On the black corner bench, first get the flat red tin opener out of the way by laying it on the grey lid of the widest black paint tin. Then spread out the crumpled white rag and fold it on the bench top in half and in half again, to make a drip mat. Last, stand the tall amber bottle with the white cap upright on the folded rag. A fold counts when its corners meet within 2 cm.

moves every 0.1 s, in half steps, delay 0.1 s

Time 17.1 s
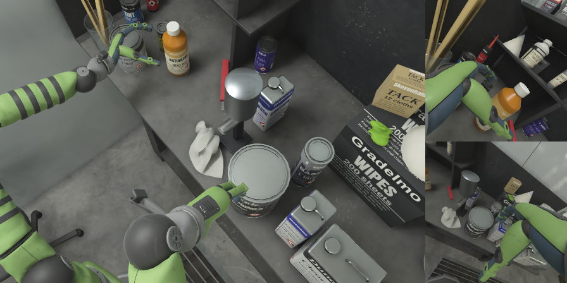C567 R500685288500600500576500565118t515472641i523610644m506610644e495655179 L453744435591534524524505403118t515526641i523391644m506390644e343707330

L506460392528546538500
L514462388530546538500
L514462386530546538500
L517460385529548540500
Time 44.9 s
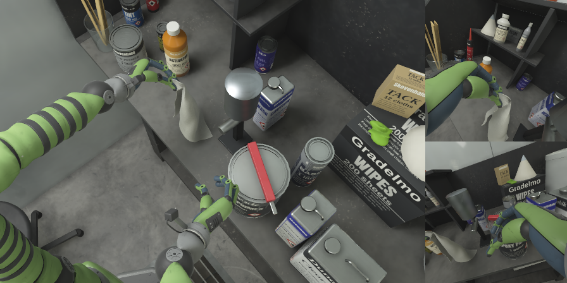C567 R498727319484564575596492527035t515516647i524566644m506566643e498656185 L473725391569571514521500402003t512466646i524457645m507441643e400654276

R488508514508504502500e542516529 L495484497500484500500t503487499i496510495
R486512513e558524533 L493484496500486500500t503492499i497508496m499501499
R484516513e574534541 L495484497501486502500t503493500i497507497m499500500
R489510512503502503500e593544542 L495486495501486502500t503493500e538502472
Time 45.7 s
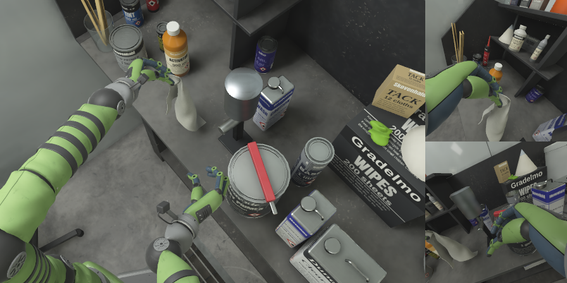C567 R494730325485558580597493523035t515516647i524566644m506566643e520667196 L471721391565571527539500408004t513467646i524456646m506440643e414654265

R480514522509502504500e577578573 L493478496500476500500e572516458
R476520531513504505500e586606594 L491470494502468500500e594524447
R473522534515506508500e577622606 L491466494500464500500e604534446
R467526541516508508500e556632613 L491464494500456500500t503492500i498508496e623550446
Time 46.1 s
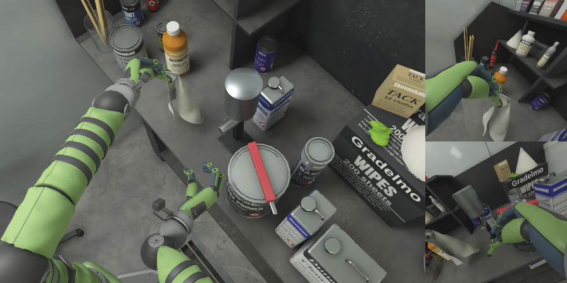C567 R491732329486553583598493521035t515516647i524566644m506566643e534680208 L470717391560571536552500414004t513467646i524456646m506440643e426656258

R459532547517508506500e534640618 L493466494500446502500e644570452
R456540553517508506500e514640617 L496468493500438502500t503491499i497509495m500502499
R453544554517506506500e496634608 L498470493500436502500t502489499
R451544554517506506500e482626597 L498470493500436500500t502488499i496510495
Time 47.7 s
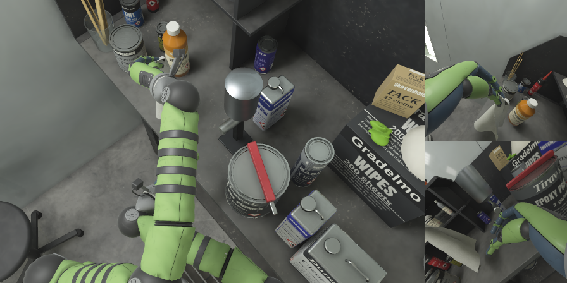C567 R474747352491531595600500510035t515516647i524566644m506566643e535733250 L466704391511571570599500484000t511464646i524456645m506442643e475688254

hold
hold
hold
hold
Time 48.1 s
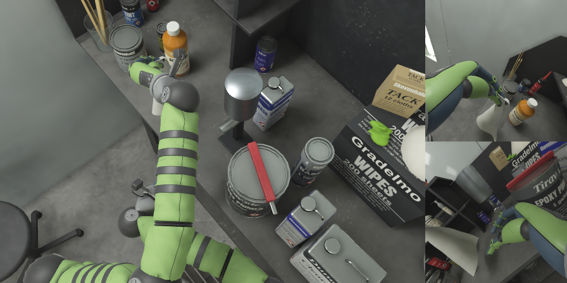C567 R474747352491531595600500510035t515516647i524566644m506566643e535733250 L466704391511571570599500484000t511464646i524456645m506442643e475688254

hold
hold
hold
hold
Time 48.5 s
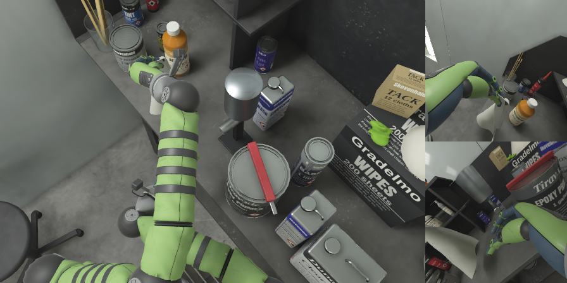C567 R474747352491531595600500510035t515516647i524566644m506566643e535733250 L466704391511571570599500484000t511464646i524456645m506442643e475688254

hold
hold
hold
hold
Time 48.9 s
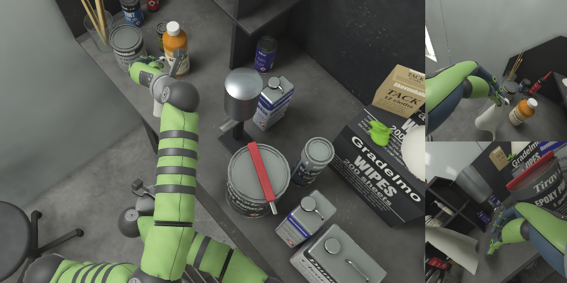C567 R474747352491531595600500510035t515516647i524566644m506566643e535733250 L466704391511571570599500484000t511464646i524456645m506442643e475688254

hold
hold
hold
hold
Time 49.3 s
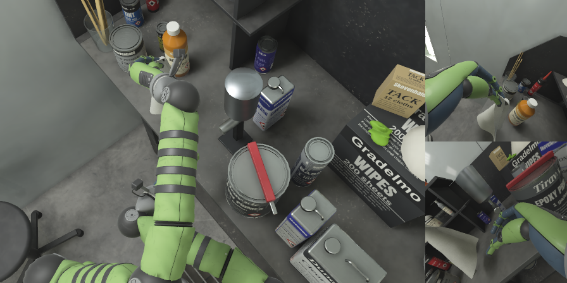C567 R474747352491531595600500510035t515516647i524566644m506566643e535733250 L466704391511571570599500484000t511464646i524456645m506442643e475688254

hold
hold
hold
hold
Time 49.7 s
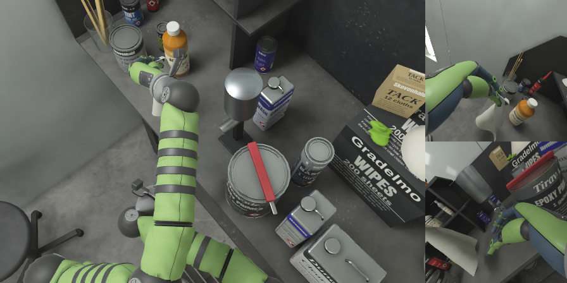C567 R474747352491531595600500510035t515516647i524566644m506566643e535733250 L466704391511571570599500484000t511464646i524456645m506442643e475688254

hold
hold
hold
hold
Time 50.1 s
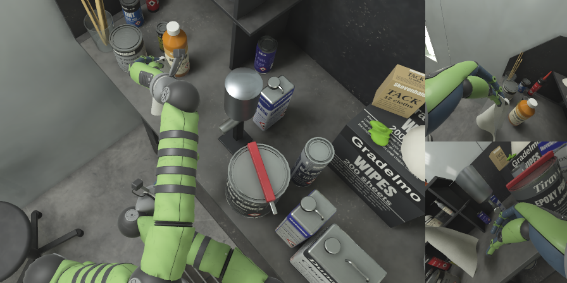C567 R474747352491531595600500510035t515516647i524566644m506566643e535733250 L466704391511571570599500484000t511464646i524456645m506442643e475688254

hold
hold
hold
hold
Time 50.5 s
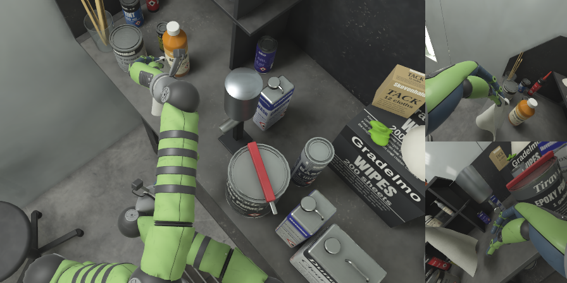C567 R474747352491531595600500510035t515516647i524566644m506566643e535733250 L466704391511571570599500484000t511464646i524456645m506442643e475688254

hold
hold
hold
hold
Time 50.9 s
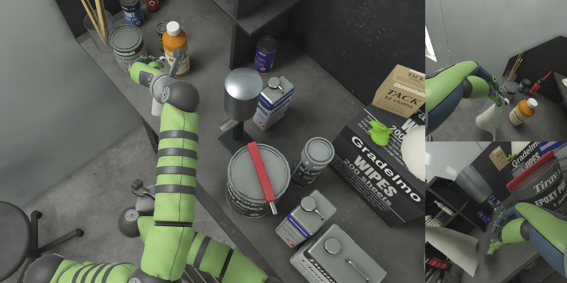C567 R474747352491531595600500510035t515516647i524566644m506566643e535733250 L466704391511571570599500484000t511464646i524456645m506442643e475688254

hold
hold
L497496497500512500500
L494492499500524500500
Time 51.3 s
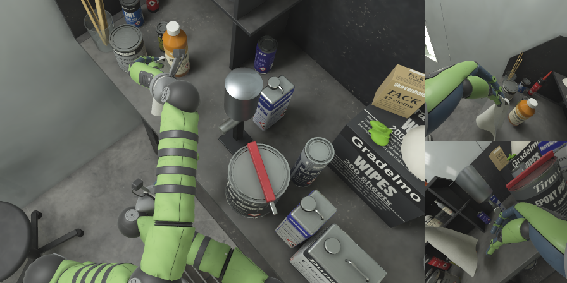C567 R474747352491531595600500510035t515516647i524566644m506566643e535733250 L466704391511571570599500484000t511464646i524456645m506442643e475688254

L492488498500538500500
L490484500500546500500
L490484500500552500500
L489484501500554498500
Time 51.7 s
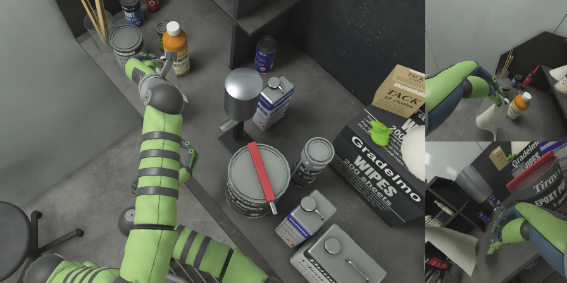C567 R474747351491531595600500510035t515516647i524566644m506566643e535733250 L466703391525571565593501463000t511464646i524456645m506442643e466679250

L491484502500554498500
L491484502500552500500
L491484502500552500500
L491484504500552498500
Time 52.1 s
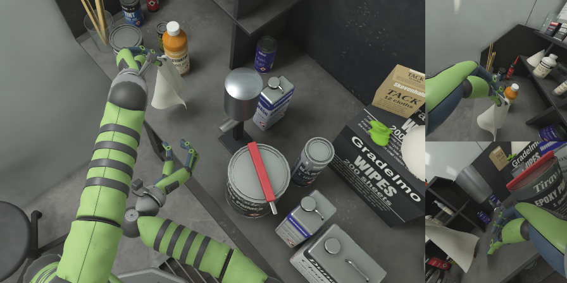C567 R474747351491531595600500510035t515516647i524566644m506566643e535733249 L465700391546572552575500433000t511464646i524456645m506442643e443663249

L493486504500546498500
L495490503500536500500
L498494500500522500500
hold
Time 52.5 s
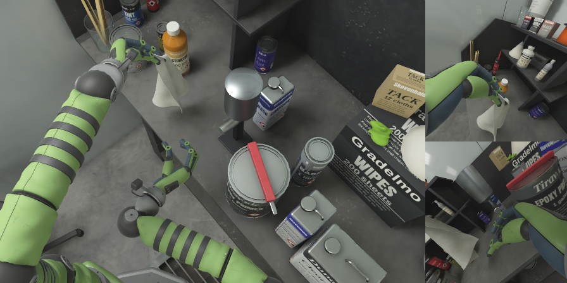C567 R474747352491531595600500510035t515516647i524566644m506566643e535733249 L465698392560572536552500414000t512463646i524456645m506442643e417654257

hold
hold
hold
hold
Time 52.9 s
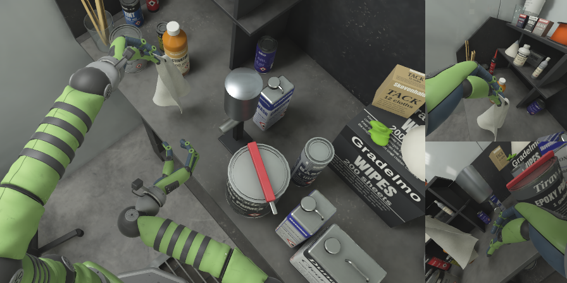C567 R474747352491531595600500510035t515516647i524566644m506566643e535733249 L465698392561572533548500412000t512463646i524456645m506442643e413654258

hold
hold
L499496496
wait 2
L499498496
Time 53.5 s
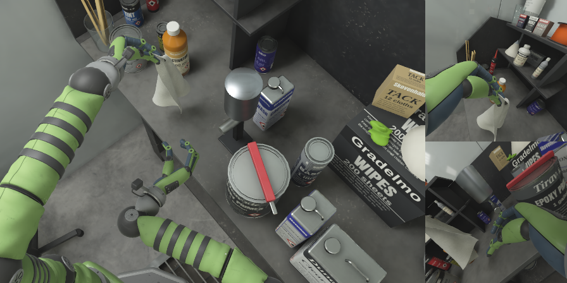C567 R474747352491531595600500510035t515516647i524566644m506566643e535733250 L465698392562571533548500412000t512463646i524456645m506442643e413654258

R503498505502498500500
R510496527502492500500
R520496552504486501500
R529494575506480501500
R530496586508476502500
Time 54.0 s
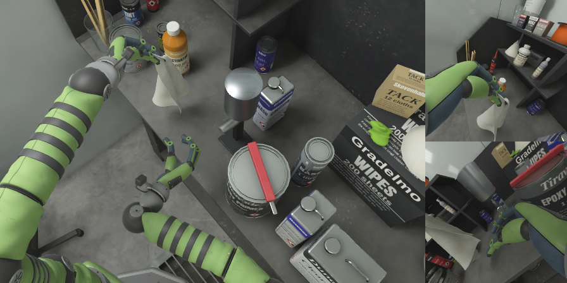C567 R476747357486530594599500514035t515516647i524566644m506566643e536734249 L465698392562571533548500412000t512463646i524456645m506442643e413654258

R522496586506478501500
R511500579504484499500
R497502571
R489504561502496500500
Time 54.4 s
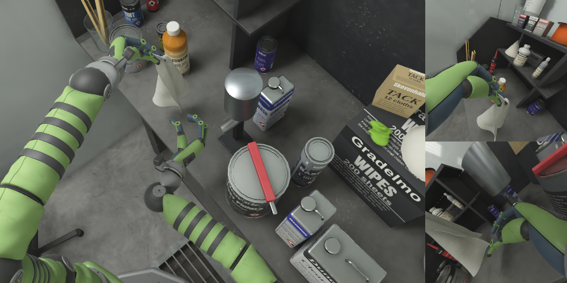C567 R479747375473527593596500528035t515516647i524566644m506566643e535737250 L465698392561571533548500412000t512463646i524456645m506442643e413654258

R484504546e466516527
R490502531502500500500
R494500515
hold
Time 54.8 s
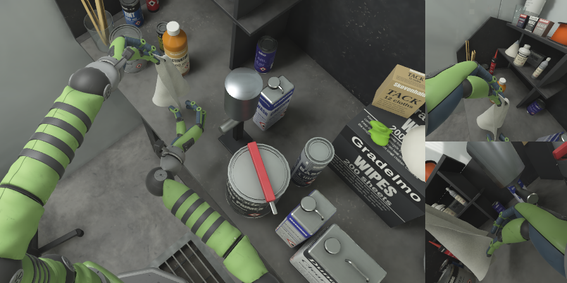C567 R477748383472526592596500529035t515516647i524566644m506566643e531739253 L465698392562571533548500412000t512463646i524456645m506442643e413654258

hold
hold
Rt500504500i500496500m500497500
Rt500505500i500495500m500495500
Rt500505500i500495500
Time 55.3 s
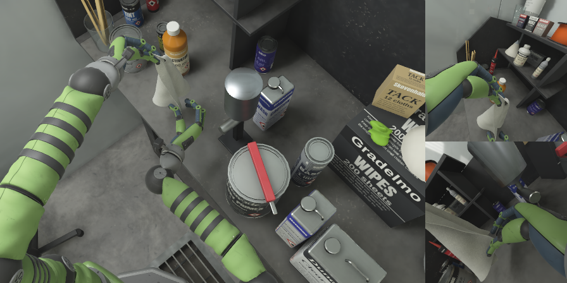C567 R477748384473526593596500528032t515517647i524564644m506565643e530739254 L465698392562571533548500412000t512463646i524456645m506442643e413654258

Rt500505500i499495500m500495500
Rt500505500i500495500m500496500
Rt500505500i500495500m500495500
Rt500505500i500495500m500495500
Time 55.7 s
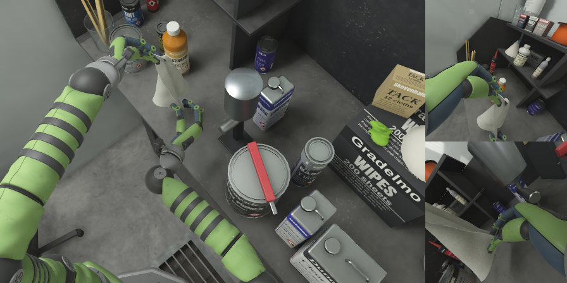C567 R477748384473526593596500528019t515524647i523557644m506558643e530739254 L465698392562571533548500412000t512463646i524456645m506442643e413654258

Rt500504499i500495500m500495500
Rt500504499i500495500m500495500
Rt500505499i500495500m500495500
Rt499505499i500495500m500495500
